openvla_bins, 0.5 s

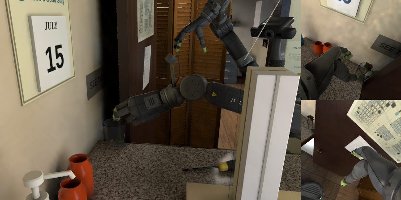R 172 -217 1108, 0 95 31, -99 -4 13, 96, tips 15 -12 123, 21 106 124, 4 106 125, -13 107 122, -28 104 102. L -65 39 789, -46 38 80, 83 -14 54, 63, tips 15 -7 124, 23 -86 125, 7 -86 125, -10 -40 66, -21 -39 60. Camera 1522, 0 -95 -31

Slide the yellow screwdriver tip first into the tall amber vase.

128 128 128 128 128 128 255 128 128 128 128 128 128 128 128 128 128 128 128 128 128 128 181 141 118 101 102 67 168 128 128 128 128 128 128 128 128 128 128 128 128 128 128 128
